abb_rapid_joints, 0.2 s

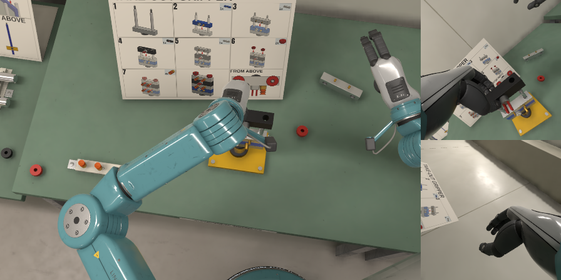R joints 44 56 -47 129 -23 -52 59, 571 -226 1124, 89 -9 -45, 46 33 82, 34, tips 15 23 124, 21 71 126, 4 71 125. L joints 78 28 -60 110 52 -89 51, 510 57 1059, -2 -6 -100, -94 34 0, 20, tips 15 -29 124, 22 -63 125, 5 -64 125. Torso joints 317. Base. Camera 174 193 1960, 31 -7 -95, -20 -98 1
T_ROB_R: MoveAbsJ [43.7,56.0,-46.5,129.1,-22.9,-51.5,59.0], vmax, fine, tool0;
T_ROB_R: g_MoveTo 33.8;
T_ROB_R: Set_thumb [15.2,22.6,124.3];
T_ROB_R: Set_index [21.1,71.3,125.6];
T_ROB_R: Set_middle [3.7,71.5,125.4];
T_ROB_L: MoveAbsJ [78.0,27.7,-60.2,109.9,52.3,-89.3,51.1], vmax, fine, tool0;
T_ROB_L: g_MoveTo 20.2;
T_ROB_L: Set_thumb [15.4,-28.6,124.1];
T_ROB_L: Set_index [22.3,-63.4,125.3];
T_ROB_L: Set_middle [4.9,-64.2,125.2];
Set_torso [317.2];
Set_base [0.0,0.0,0.0];

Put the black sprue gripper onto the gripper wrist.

T_ROB_R: g_MoveTo 33.9;
T_ROB_R: Set_thumb [15.3,22.1,124.3];
T_ROB_R: Set_middle [3.7,71.5,125.3];
T_ROB_L: MoveAbsJ [77.7,27.4,-61.3,110.1,50.6,-89.6,51.6], vmax, fine, tool0;
T_ROB_L: g_MoveTo 5.3;
T_ROB_L: Set_thumb [18.7,-53.7,115.0];
T_ROB_L: Set_index [20.7,-46.7,119.2];
T_ROB_L: Set_middle [4.5,-55.9,122.1];
